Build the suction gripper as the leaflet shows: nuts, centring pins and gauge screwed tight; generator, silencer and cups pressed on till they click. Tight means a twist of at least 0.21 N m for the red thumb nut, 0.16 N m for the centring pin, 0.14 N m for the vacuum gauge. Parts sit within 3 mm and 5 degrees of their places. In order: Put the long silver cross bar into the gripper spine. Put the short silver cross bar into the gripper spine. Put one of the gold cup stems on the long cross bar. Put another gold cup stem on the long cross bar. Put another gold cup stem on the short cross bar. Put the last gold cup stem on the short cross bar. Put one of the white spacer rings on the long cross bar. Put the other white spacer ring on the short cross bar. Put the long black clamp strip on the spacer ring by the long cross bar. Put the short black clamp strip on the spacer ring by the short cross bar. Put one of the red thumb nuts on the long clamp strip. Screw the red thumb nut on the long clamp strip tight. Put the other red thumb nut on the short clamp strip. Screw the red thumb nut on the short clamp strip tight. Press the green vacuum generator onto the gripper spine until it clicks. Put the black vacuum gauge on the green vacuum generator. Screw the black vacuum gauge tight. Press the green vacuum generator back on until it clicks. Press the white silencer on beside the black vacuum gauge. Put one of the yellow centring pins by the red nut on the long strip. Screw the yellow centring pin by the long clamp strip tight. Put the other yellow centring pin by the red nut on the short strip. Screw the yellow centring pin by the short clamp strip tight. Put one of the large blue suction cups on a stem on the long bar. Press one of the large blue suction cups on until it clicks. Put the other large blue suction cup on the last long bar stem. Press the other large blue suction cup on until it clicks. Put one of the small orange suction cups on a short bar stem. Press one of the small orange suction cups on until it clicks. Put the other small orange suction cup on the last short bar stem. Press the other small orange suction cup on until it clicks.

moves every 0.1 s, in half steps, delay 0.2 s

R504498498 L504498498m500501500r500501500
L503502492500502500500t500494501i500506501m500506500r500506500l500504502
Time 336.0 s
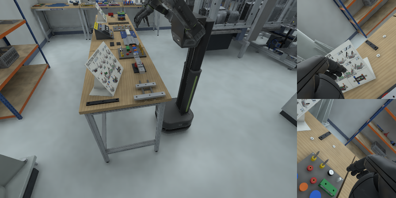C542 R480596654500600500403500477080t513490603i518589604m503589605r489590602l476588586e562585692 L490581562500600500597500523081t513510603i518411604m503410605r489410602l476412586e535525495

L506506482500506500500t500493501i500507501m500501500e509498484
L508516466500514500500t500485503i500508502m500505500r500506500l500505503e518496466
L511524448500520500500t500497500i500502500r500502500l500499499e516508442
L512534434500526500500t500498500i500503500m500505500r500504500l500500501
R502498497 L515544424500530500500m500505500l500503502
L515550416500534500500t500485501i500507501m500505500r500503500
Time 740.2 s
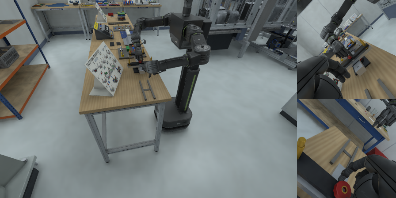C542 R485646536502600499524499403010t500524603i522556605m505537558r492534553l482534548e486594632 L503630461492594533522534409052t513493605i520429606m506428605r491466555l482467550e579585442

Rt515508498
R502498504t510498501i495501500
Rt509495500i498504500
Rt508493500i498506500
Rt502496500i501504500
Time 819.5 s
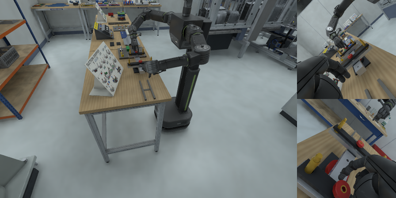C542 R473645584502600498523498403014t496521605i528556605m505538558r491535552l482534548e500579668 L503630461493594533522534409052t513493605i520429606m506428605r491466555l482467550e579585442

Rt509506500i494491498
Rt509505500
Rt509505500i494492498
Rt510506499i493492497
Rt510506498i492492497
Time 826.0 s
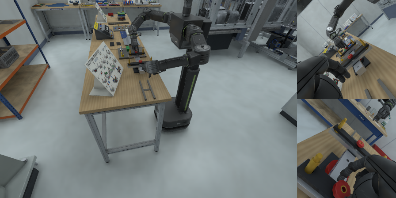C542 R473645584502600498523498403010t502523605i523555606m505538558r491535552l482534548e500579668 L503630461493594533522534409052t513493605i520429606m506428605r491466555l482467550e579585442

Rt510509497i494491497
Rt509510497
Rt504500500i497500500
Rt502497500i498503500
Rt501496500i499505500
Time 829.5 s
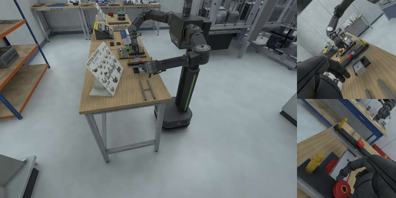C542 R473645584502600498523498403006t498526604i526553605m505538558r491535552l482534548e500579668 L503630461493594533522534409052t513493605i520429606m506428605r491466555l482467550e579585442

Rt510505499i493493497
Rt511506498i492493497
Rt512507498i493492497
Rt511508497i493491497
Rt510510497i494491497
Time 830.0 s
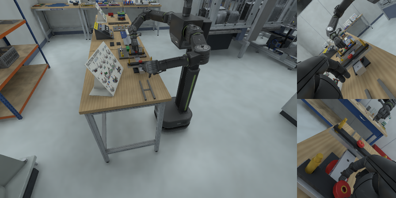C542 R473645584502600498523498403013t504522605i520556605m505538558r491535552l482534548e500579668 L503630461493594533522534409052t513493605i520429606m506428605r491466555l482467550e579585442

Rt509511497
Rt504500500i497501500
Rt503497500i499504500
Rt501496500i499504500
Rt497497500i504503500
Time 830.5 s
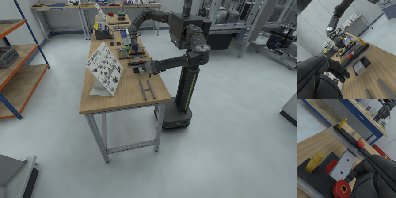C542 R473645584502600498523498403017t512518605i512559605m505538558r491535552l482534548e500579668 L502630461493594533522534409052t513493605i520429606m506428605r491466555l482467550e579585442

Rt490500500i510500500
Rt484504500i515496500
Rt485507500i514493500
Rt492509500i507492500
Rt501511500i499490499
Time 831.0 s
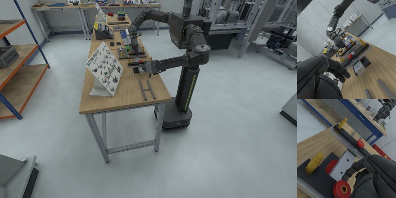C542 R473645584502600498523498403019t501517605i524560605m505538558r491535552l482534548e500579668 L503630461493594533522534409052t513493605i520429606m506428605r491466555l482467550e579585442

Rt507512499i494489497
Rt510508500i494491498
hold
Rt509505500i495492498
Rt509506499i494492497
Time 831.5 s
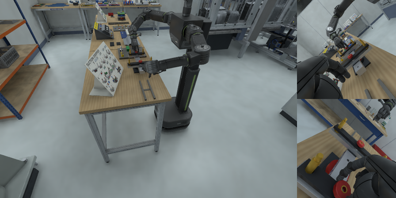C542 R473645584502600498523498403007t499526605i526553605m505538558r491535552l482534548e500579668 L503630461493594533522534409052t513493605i520429606m506428605r491466555l482467550e579585442

Rt509506499i493492497
Rt510506498i493492497
Rt510507498i493492497
Rt510508498
Rt509509498i495491497
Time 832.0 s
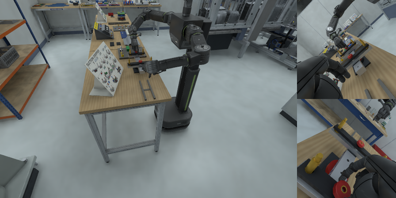C542 R473645584502600498523498403012t503522605i521556606m505538558r491535552l482534548e500579668 L503630461493594533522534409052t513493605i520429606m506428605r491466555l482467550e579585442

Rt503499500i497500500
Rt502497500i499503500
Rt500496500i501504500
Rt498497499i502503499
Rt493499500i506500500
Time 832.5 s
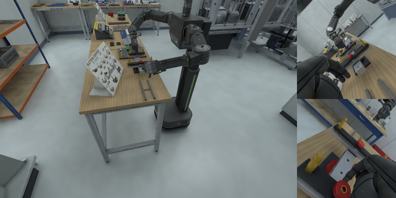C542 R473645584502600498523498403018t509518605i515560606m505538558r491535552l482534548e500579668 L503630461493594533522534409052t513493605i520429606m506428605r491466555l482467550e579585442

Rt489503500i510497500
Rt488506500i511494500
Rt493508500i508493500
Rt500509500i501492499
Rt506511499i495490498
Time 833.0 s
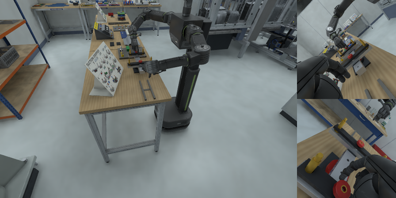C542 R473645584502600498523498403016t497519605i527558605m505538558r491535552l482534548e500579668 L503630461493594533522534409052t513493605i520429606m506428605r491466555l482467550e579585442

Rt508511499i493489497
Rt509506500i495491498
Ri495492498
hold
hold
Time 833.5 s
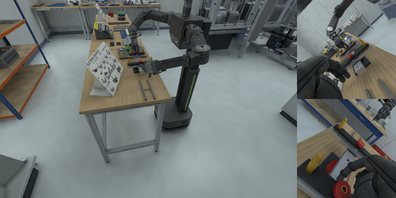C542 R473645584502600498523498403007t499526604i526553605m505538558r491535552l482534548e500579668 L503630461493594533522534409052t513493605i520429606m506428605r491466555l482467550e579585442

hold
Rt508507499i496492497
Ri495492497
hold
hold
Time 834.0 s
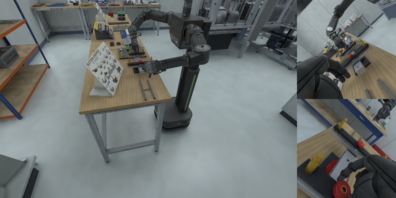C542 R473645584502600498523498403009t500524605i525554605m505538558r491535552l482534548e500579668 L503630461493594533522534409052t513493605i520429606m506428605r491466555l482467550e579585442

Rt504508499i498492498
Rt500502500i501497499
Rt497497500i503502500
Rt498496500i502503500
Rt502495500i498505500
Rt507494500i492505500
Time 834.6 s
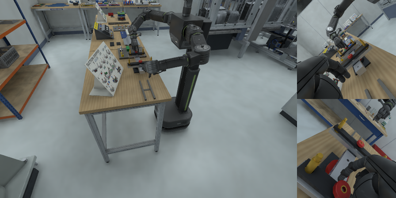C542 R473645584502600498523498403012t499522605i526556605m505538558r491535552l482534548e500579668 L503630461493594533522534409052t513493605i520429606m506428605r491466555l482467550e579585442

Rt511495500i488505500
Rt499500500i501500500
Rt501500500i499501500m500500501r500500501
Rt506499500i496501500m500499504r500499503l501499502
hold
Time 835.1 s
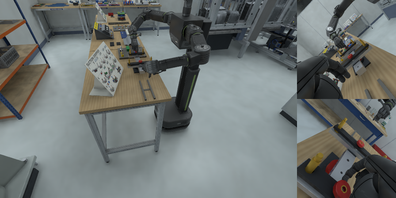C542 R473645584502600498523498403021t505516605i520562606m505538558r491535552l482534548e500579668 L503630461493594533522534409052t513493605i520429606m506428605r491466555l482467550e579585442

Rt506510500i494499500
Rt502507500i498496500l500500501
Rt500507500i499495500
Rt500501499i500494500
Rt500505498i500497499
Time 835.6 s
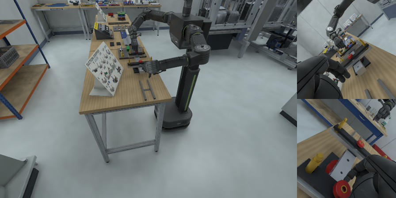C542 R473645585502600498523498403017t512519605i513561606m505537562r492534555l482533550e500579668 L503630461493594533522534409052t513493605i520429606m506428605r491466555l482467550e579585442

Rt501510497i501493498m500500499r500500499l500500499
Rt501514497i501491498m500500497r500500498l501500498
Ri501491498
Rm500500497r500500498l501500498
Rt501512498m500500497r500500498l500500498
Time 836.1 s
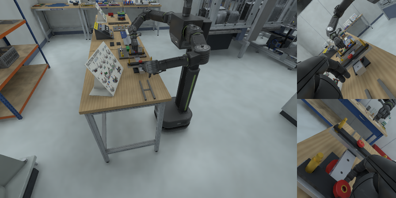C542 R473645585502600498523498403015t512520605i513559605m505537560r492534554l482533549e500579668 L503630461493594533522534409052t513493605i520429606m506428605r491466555l482467550e579585442

Rr500500498
Rm500500497r500500498l500500498
hold
Rt501512497m500500498r500500498l500501498
Rm500500498r500500498
hold
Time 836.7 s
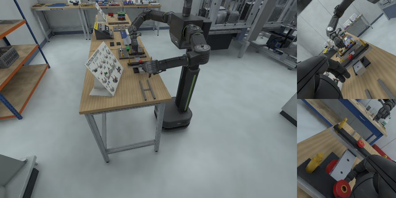C542 R473645585502600499523498403015t512520605i513559605m505537555r492534550l482534545e500579668 L503630461493594533522534409052t513493605i520429606m506428605r491466555l482467550e579585442

Rm500501498r500501498l500501498
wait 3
Rr500501499l500501500
hold
hold
Rt501507499i501493499m500500501r500500501l500500501
Rt500498500i500502500m500500502r500499502l500499501
Rt499495500i501505500l500499502
Rt494497500i505504500m500500502r500499502
Rt488501500i511500500m500500502
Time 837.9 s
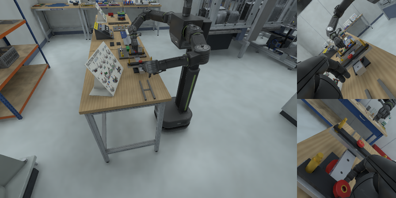C542 R473645584502600498523498403019t512518605i513561605m505538554r492535549l482535544e500579668 L503630461493594533522534409052t513493605i520429606m506428605r491466555l482467550e579585442

Rt484506500i515494500r500500502l501500501
Rt487508499i513493500m500500502l501500501
Rt495509499i506492499
Rt504511500i498490499r500500501l500500501
Rt508512500i493488498
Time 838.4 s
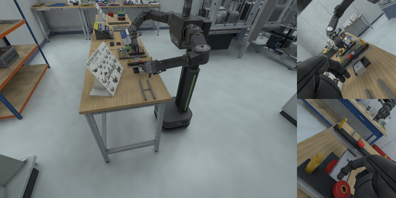C542 R473645584502600498523498403011t495523604i530556605m505538557r492535551l482534546e500579668 L503630461493594533522534409052t513493605i520429606m506428605r491466555l482467550e579585442

Rt510507501i494491498m500500501
Ri494493498r500500501
Rt510505500i494493497
R502500501t511505499i493493497
Rt511506498i492493497l500500501
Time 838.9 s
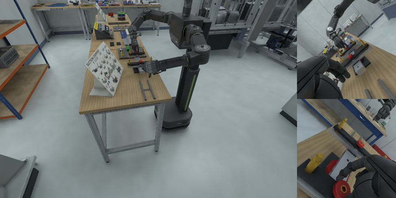C542 R473645584502600498523498403007t499526605i526554606m505538558r492535552l482534546e500579668 L503630461493594533522534409052t513493605i520429606m506428605r491466555l482467550e579585442

Rt512507498i492493497
Rt512508498i492492498
Rt511509498i493491498
Rt510511498
Rt505500500i496501500
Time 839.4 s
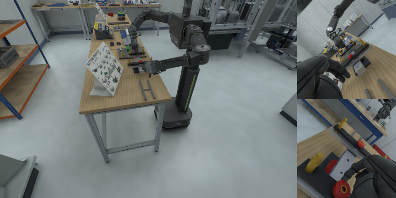C542 R473645584502600498523498403015t509520605i516558606m505538558r492535552l482534547e500579668 L503630461493594533522534409052t513493605i520429606m506428605r491466555l482467550e579585442

Rt503497500i498504500
Rt502496500i499505500
Rt498497499i502504499
Rt490500499i509501499
Rt484504500i515496500
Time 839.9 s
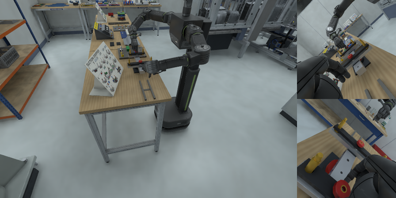C542 R473645584502600498523498403021t514516605i512563606m505538558r492535552l482534547e500579668 L503630461493594533522534409052t513493605i520429606m506428605r491466555l482467550e579585442

Rt484508499i516492500
Rt490509499i509491500
Rt499510499i501490499
Rt507511500i495489498
Rt509511500i493489498
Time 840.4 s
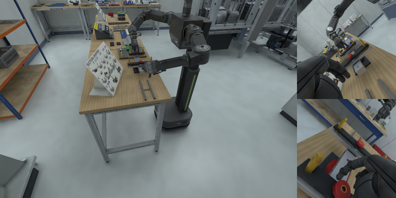C542 R473645584502600498523498403008t496525604i529554605m505538558r492535552l482534547e500579668 L503630461493594533522534409052t513493605i520429606m506428605r491466555l482467550e579585442

Rt509506501i494492498
Rt510505501i494493498
Rt510505500i493493497
Rt511505499i492493497
Rt512506498i492493497
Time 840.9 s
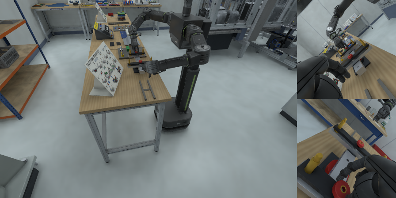C542 R473645584502600498523498403008t500526605i525555606m505538558r492535552l482534547e500579668 L503630461493594533522534409052t513493605i520429606m506428605r491466555l482467550e579585442

Rt512507498i492492497
Rt512508497i493492497
Rt512510498
Ri497490498
Rt505498500i498502500
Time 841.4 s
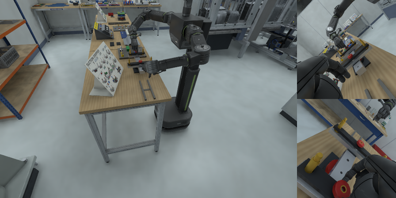C542 R473645584502600498523498403015t509521605i514559605m505538558r492535552l482534547e500579668 L503630461493594533522534409052t513493605i520429606m506428605r491466555l482467550e579585442

Rt503495500i498505500
Rt501495500i500505500
Rt494498500i506503500
Rt486502500i513498500
Rt483507499i517493500
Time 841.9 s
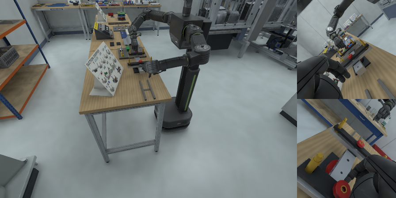C542 R473645584502600498523498403022t512516605i513564605m505538558r492535552l482534547e500579668 L503630461492594533522534409052t513493605i520429606m506428605r491466555l482467550e579585442

Rt487509499i512491500
Rt496510499i505491499
Rt504511500i497490498
Rt508512500i493489498
Rt509507501i494492499
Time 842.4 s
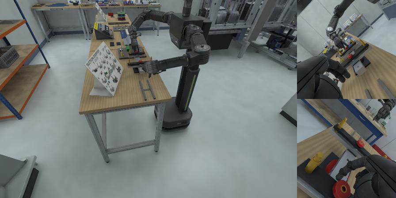C542 R473645584502600498523498403006t497526605i529553605m505538558r492535552l482534547e500579668 L503630461493594533522534409052t513493605i520429606m506428605r491466555l482467550e579585442

Rt509506500i494493498
Rt510506500i494493498
Rt511506499i493493497
Rt512506498i493493497
Rt512507498i492493497
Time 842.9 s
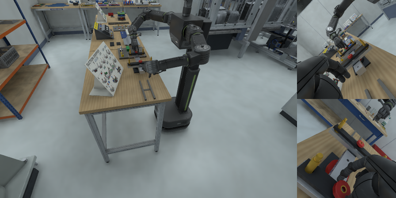C542 R473645584502600498523498403009t500524605i524555606m505538558r492535552l482534547e500579668 L503630461493594533522534409052t513493605i520429606m506428605r491466555l482467550e579585442

Rt512508498i492492497
Rt512509498i493491498
hold
Rt505500500i497502500
Rt503497500i499504500
